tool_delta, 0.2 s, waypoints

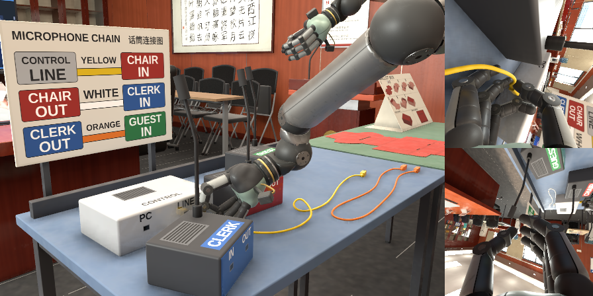R 205 -22 1265, -79 60 -10, 31 25 -92, 4, tips 0 -12 145, 23 10 147, 0 10 147, -23 10 147. L -45 306 745, -83 47 -29, -45 -88 -14, 0, tips 0 -1 139, 23 -38 147, 0 -18 149, -23 20 112. Base. Camera 1135, 0 22 97, 100 0 0

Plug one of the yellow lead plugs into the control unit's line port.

R500500500500500499500t500500500i500500500m500500500r500500500 L502498498500499499500t500501502i500501499m500511497r500500501 B500500499
